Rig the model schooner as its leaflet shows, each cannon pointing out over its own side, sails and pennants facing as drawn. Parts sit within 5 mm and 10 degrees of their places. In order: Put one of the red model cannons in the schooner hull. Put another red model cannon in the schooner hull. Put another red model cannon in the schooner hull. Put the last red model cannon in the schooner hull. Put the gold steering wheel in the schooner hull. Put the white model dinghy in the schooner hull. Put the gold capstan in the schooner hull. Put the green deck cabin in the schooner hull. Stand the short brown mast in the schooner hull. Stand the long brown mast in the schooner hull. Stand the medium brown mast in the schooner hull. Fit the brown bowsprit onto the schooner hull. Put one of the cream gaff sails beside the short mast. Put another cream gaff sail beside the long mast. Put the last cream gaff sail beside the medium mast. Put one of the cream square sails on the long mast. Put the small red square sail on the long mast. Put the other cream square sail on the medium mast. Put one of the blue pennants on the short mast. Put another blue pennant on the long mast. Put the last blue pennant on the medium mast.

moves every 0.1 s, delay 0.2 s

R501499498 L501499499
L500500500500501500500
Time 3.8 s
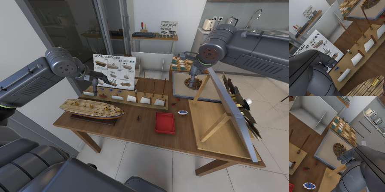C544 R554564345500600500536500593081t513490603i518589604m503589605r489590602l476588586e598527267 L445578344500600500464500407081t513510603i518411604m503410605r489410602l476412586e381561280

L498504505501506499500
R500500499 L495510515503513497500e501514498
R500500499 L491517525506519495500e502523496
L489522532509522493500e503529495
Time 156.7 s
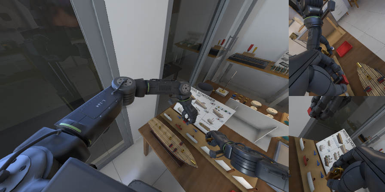C544 R586634301503598517519482597011t513526604i520550605m505550605r492536547l482535543e625562219 L559623325500600500437500578013t513475604i520450605m505449605r491464547l482465543e477564323

R499513499e500514501 L498513499e502515499
R499520499e500520501 L499520499e502521499
R499526500e500525502 L499525499e502526499
R498531500e499529503 L499531499e503530499
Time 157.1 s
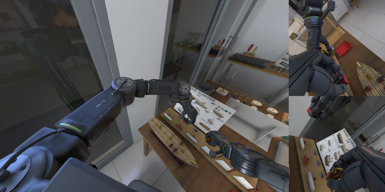C544 R586634301503598517519482597011t513526604i520550605m505550605r492536547l482535543e625563219 L559623325500600500437500578013t513475604i520450605m505449605r491464547l482465543e478564323

R498530499e500529502 L498530499e502530499
R498529499e500529502 L498529499e502530499
R499527499e500528501 L498526499e501529499
R499526499e500527501 L498526499e502528499
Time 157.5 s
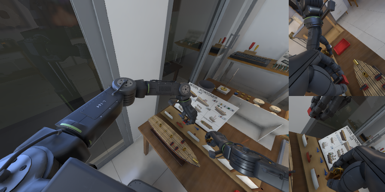C544 R586635301503598517519482597011t513526604i520550605m505550605r492536547l482535543e625564220 L559624325500600500437500578013t513475604i520450605m505449605r491464547l482465543e478566322

R499524499e500526501 L498525499e502526499
R499523499e500525501 L499524499e502525499
R498526499e500526502 L499525499e502527499
R498525499e500526501 L499525499e502527499
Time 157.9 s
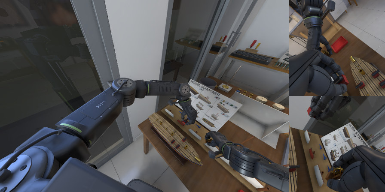C544 R586636301503598517519482597011t513526604i520550605m505550605r492536547l482535543e625563220 L559625325500600500437500578013t513475604i520450605m505449605r491464547l482465543e478565322

R498525500e500526501 L498525500e502527499
R499523500e500524501 L498523500e501525499
R499523499e500524501 L498522499e501524499
R499521499e500522501 L498521499e501523500
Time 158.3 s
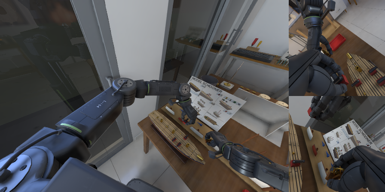C544 R586635301503598517519482597011t513526604i520550605m505550605r492536547l482535543e625563220 L559625325500600500437500578013t513475604i520450605m505449605r491464547l482465543e478565322

R499522499t500516495e500524501 L499523499e502525499
R499523500e500525501 L499524499e502526499
R499524500e500525501 L499524499e502526499
R499522499e500524501 L498521499e501524500
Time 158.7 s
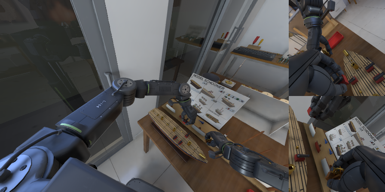C544 R586635301503598517519482597011t513526604i520550605m505550606r492536547l482535543e625563220 L559624325500600500437500578013t513475604i520450605m505449605r491464547l482465543e478565322

R498518499e500522500 L498517499e501521501
R498511499e500515500 L498511499e502515501
L499505499
hold
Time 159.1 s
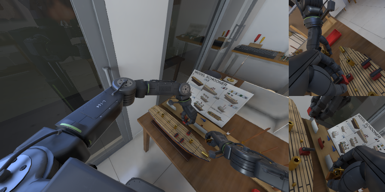C544 R586635301503598517519482597011t512526604i520549605m505550606r492536547l482535543e625563219 L559624325500600500437500578013t513475604i520450605m505449605r491464547l482465543e478564322

hold
L501509499
L504518499
L507528500500501500500
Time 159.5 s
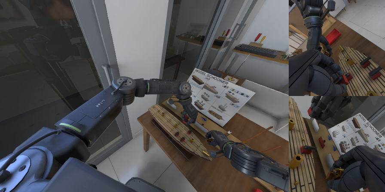C544 R586633301503598517519482597011t512526604i520549605m505550606r492536547l482535543e625562219 L559622325500600500437500578013t513475604i520450605m505449605r491464547l482465543e478564323

L509533501
L507532500
Rt502517494i499492497m499492496 L503527500
L500517499
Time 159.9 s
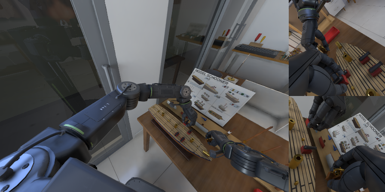C544 R586633301503598517519482597011t512526604i520549605m505550606r492536547l482535543e625562219 L562631325500600500438500578013t513475604i520450605m505449605r491464547l482465543e482569320

hold
L498502499
hold
hold
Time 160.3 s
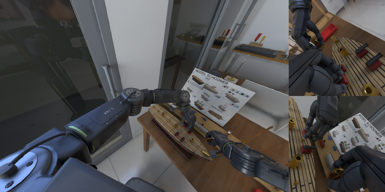C544 R586633301503598517519482597011t512526604i520549605m505550605r492536547l482535543e625562219 L563638325500600500438500578013t513475604i520450605m505449605r491464547l482465543e485574317

L498499499501501499500
L498500499
L498500499501500498500
L498501499500500498500
L498501499500500497500
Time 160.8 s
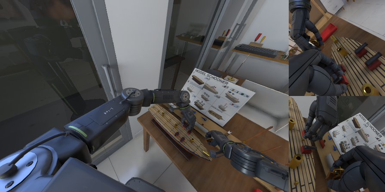C544 R586634301503598517519482597011t512526604i520549605m505550605r492536547l482535543e625562219 L563638325500600501438500579013t513475604i520450605m505449605r491464547l482465543e485574317

L497501499
L497501500501500497500
hold
L497501499501500497500
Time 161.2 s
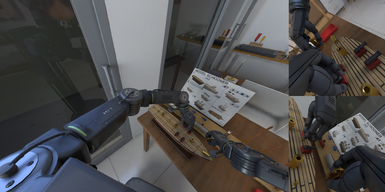C544 R586634301503598517519482597011t512526604i520549605m505550605r492536547l482535543e625562219 L563639325503600501438501579013t513475604i520450605m505449605r491464547l482465543e483575318

hold
L498501499500500498500
L498502499500500498500
L498504499e499500499
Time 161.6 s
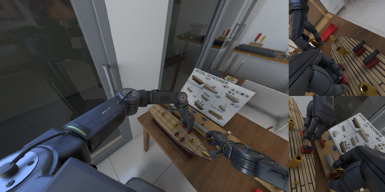C544 R586634301503598517519482597011t512526604i520549605m505550605r492536547l482535543e625562219 L562639325505600502438502579013t513475604i520450605m505449605r491464547l482465543e481575319

L498504499
L498505500
L499505500
L499505499
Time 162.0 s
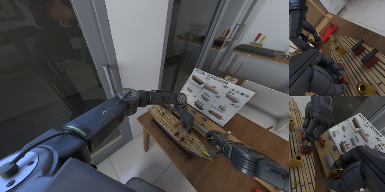C544 R586634301503598517519482597011t512526604i520549605m505550605r492536547l482535543e625562219 L562641325507600502438503579013t513475604i520450605m505449605r491464547l482465543e481575319

L499499499
hold
hold
hold
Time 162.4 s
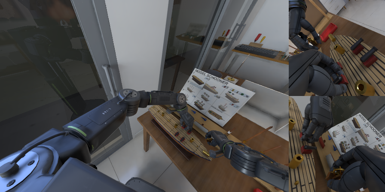C544 R586634302503598517519482597011t512526604i520549605m505550605r492536547l482535543e626562220 L562641325507600502438503579013t513475604i520450605m505450605r491464547l482465543e482576319

hold
hold
L498498499t501483495m500507497
L498496499
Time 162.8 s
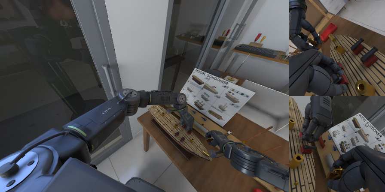C544 R586634301503598517519482597011t512526604i520549605m505550605r492536547l482535543e625562219 L562641325507600502438503579013t513475604i520450605m505450605r491464547l482465543e481576318

hold
L499497499
hold
hold
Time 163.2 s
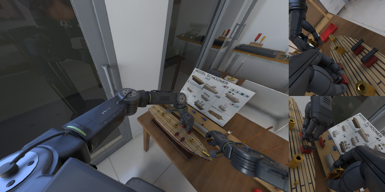C544 R586634301503598517519482597011t512526604i520549605m505550605r492536547l482535543e625562219 L562640325507600502438503579013t512475604i520450605m505449605r491464547l482465543e481575319

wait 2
L499500498
L499501497
L499503497
L499504498
L499504499
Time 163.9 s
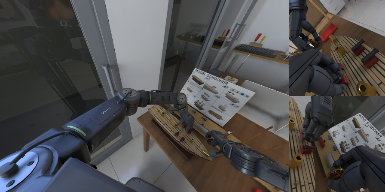C544 R586634301503598517519482597011t512526604i520549605m505550605r492536547l482535543e625562219 L562640325507600502438503579013t512475604i520450605m505449605r491464547l482465543e481575319

L499504499
L499503499
L498502499
hold
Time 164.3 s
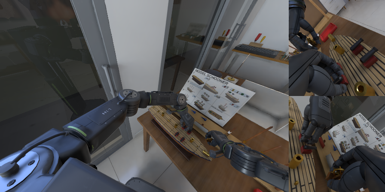C544 R586634301503598517519482597011t512526604i520549605m505550605r492536547l482535543e625562219 L562642324507600502438503579013t512475604i520450605m505449605r491464547l482465543e481577318

hold
Lt502483494i498508498
hold
hold
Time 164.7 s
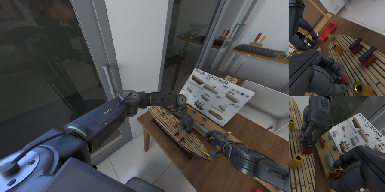C544 R586634301503598517519482597011t512526604i520549605m505550605r492536547l482535543e625562219 L562643324507600502438503579013t512475604i520450605m505449605r491464547l482465543e481577318

Lt501491498i499504499m500504499
Lt500501500i500500499m500501500
Li500499499m500499499
Lt500501500i500499500
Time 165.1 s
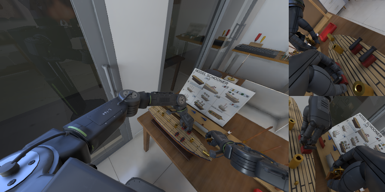C544 R586634301503598517519482597011t512526604i520549605m505550605r492536547l482535543e625562219 L562643324507600502438503579014t512475604i520449606m505449606r491464547l482465543e481577318

Lt500501500i500498500m500498500
Lt500503500i500497500m500497500
Lt500504500i500494500m500494500r500502502l500500502
Lt500502500i500495500r500502503l500501503
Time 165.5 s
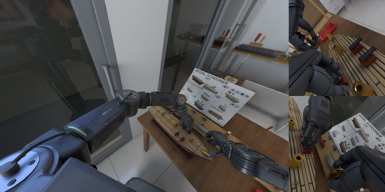C544 R586634301503598517519482597011t512526604i520549605m505550605r492536547l482535543e625562219 L562643324507600502438503579018t512477605i520448605m505447605r491464547l482465543e481577318

Lr500501505l501502503
Lt501499500m500496501l501501504
Lr500500502l500500503
Lm500496501r500500502l500500503
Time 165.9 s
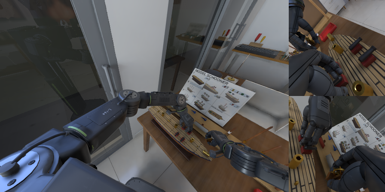C544 R586634301503598517519482597011t512526604i520549605m505550605r492536547l482535543e625562219 L562643325507600502438503579025t512480605i520442605m505444605r491466550l482467546e481577318

L499494499
L499485498m500495501r500500502
L497471498
L493458499m500499500r500500501e485475512
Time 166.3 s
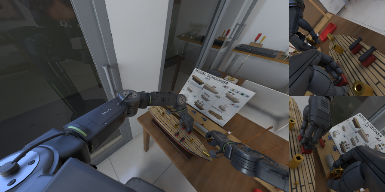C544 R586634301503598517519482597011t512526604i520549605m505550605r492536547l482535543e625562219 L562642324507600502438503579025t513480604i520442605m505443605r491466554l482467549e481577318

L487448499m500502500e479469515
L481442498e475465516
R494498504500498500500 L477440497e471465514
R487497511499496500500 L473439496e469465512
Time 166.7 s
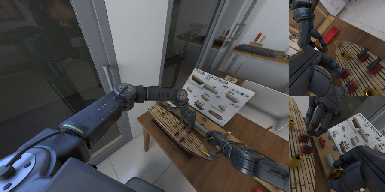C544 R586634301503598517519482597011t512526604i520549605m505550605r492536547l482535543e625562219 L561630324508600502438503579026t513479604i520442605m505440606r491466555l482467550e476569322

R475496522498492499500 L471439496e466466509
R464495533498489499500 L470439496e466468506
R456493542497487499500 L469439497499500500500e469469504
R452491546497486499500 L469439498e471471502
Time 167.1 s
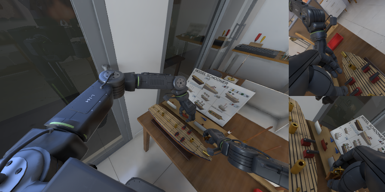C544 R583633304503599517516483597011t512526604i520549605m505550605r492536547l482535543e625562224 L554612324508600503438503579025t513479605i520442605m505441606r491466555l482467550e465557327

R451490547497485499500 L469438498e473472500
R451488547498485499500 L470438497e473471497
R451489547498485499500 L470438497e476473496
R451490547497485499500 L470438496e476473494
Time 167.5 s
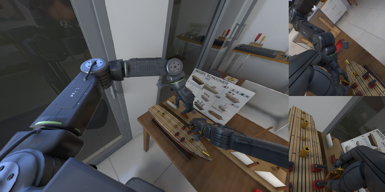C544 R569632318502599513501487599011t512526604i520549605m505550605r492536547l482535543e619561244 L544592323508600502438503578025t513479605i520442605m505441606r491466555l482467550e454547328

R451491548497484500500 L470439496e478472493
R450493549497484500500 L471441496e480467490
R450497549497483500500 L475447497e484471490
R450499548497482499500 L480456496e489477491
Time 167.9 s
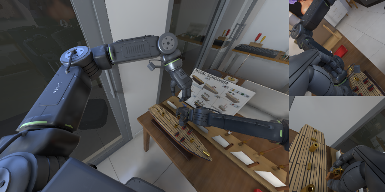C544 R551628336500600509480492598011t512526604i520549605m505550605r492536547l482535543e608556264 L533568322508600502438503578025t513479605i520442605m505441606r491466555l482467550e446536326

R451502548498481499500e442505539 L487469497
R452505548498481499500e441523533
R456510544498482500500e441538527 L498493498
R461515539498483500500
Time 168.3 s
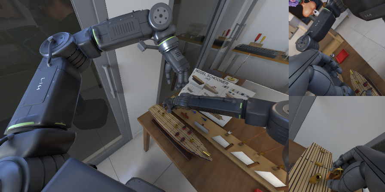C544 R534628353500600504460497592011t512526604i520549605m505550605r492536547l482535543e589553279 L526552321508600502438503578025t513479605i520442605m505441606r491466555l482467550e441528323

R470520528499486500500
R480523517500491500500e455541505 L500500498
R490520507500495500500e470532500
R498513502e484520498
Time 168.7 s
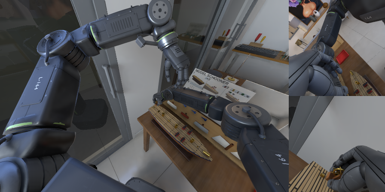C544 R521632366501600500444500583011t512526604i520549605m505550605r492536547l482535543e569566287 L525551320508600502438503579025t513479605i520442605m505441606r491466555l482467550e441527322

Re493509499
hold
R501501498
hold
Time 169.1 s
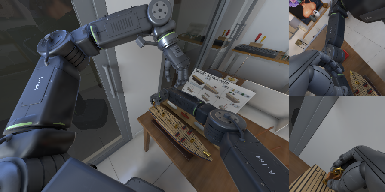C544 R518638369500600499439501579011t512526604i520549605m505550605r492536547l482535543e562573287 L525551321508600502438503579025t513479605i520442605m505441606r491466555l482467550e441527322

hold
Rt503517494
R501499497 L502500498
R502498497 L503500498
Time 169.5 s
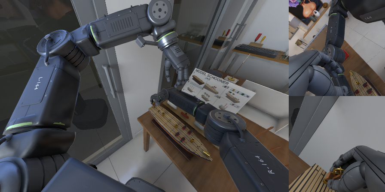C544 R518638369501600500439501579011t512526604i520549605m505550605r492536547l482535543e562573287 L525551321508600502438503579025t513479605i520442605m505441606r491466555l482467550e441527322

R502498497
hold
hold
hold
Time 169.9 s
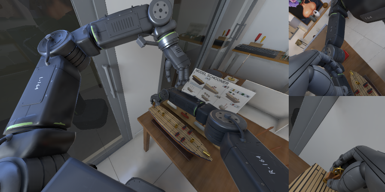C544 R518638369501600500439500579011t513526604i520550605m505550605r492536547l482535543e563573287 L526551320508600502438503579025t513479605i520442605m505441606r491466555l482467550e441527322

R501499497
R501500497501500501500
R501501496
R501502496502499502500e503509497
R500503496t501516494e502511496
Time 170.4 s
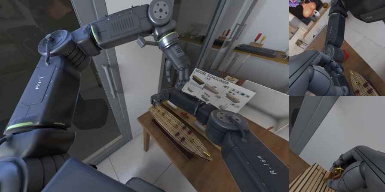C544 R518638369500600500439500579011t513526604i520550605m505549605r492536547l482535543e564573286 L526551320508600502438503579025t513479605i520442605m505441606r491466555l482467550e441527322

R500504496502499502500e502510497
R501504497
R501505498
R500505498
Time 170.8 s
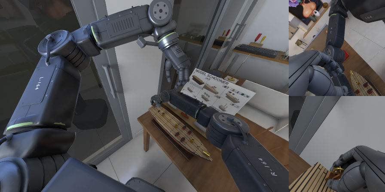C544 R518640368498600502438497578011t513526604i520550605m505549605r492536547l482535543e565576285 L526551320508600502438503579025t513479605i520442605m505441606r491466555l482467550e441527322

R500505498
R500505498
R500506498
R500499498
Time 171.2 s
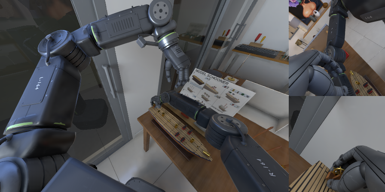C544 R518641368498600503438496578011t513526604i520549605m505549605r492536547l482535543e565577285 L526551320508600502438503579025t513479605i520442605m505441606r491466555l482467550e441527322

hold
hold
hold
hold
